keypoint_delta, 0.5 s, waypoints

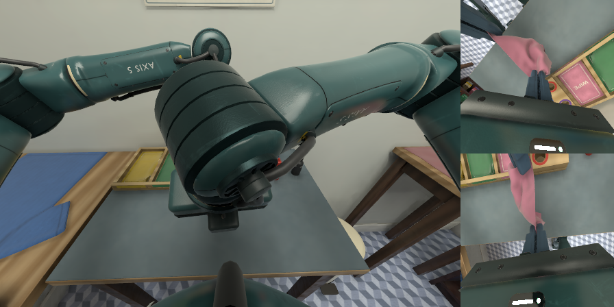R -16 240 159, -5 93 37, 99 0 12, 2. L -31 228 271, 1 98 -19, -61 16 78, 2. Base. Head 0 37. Camera 396, 0 60 80, 100 0 0

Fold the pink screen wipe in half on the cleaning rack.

R467516494503499502494499501 L467516497502498494497500502
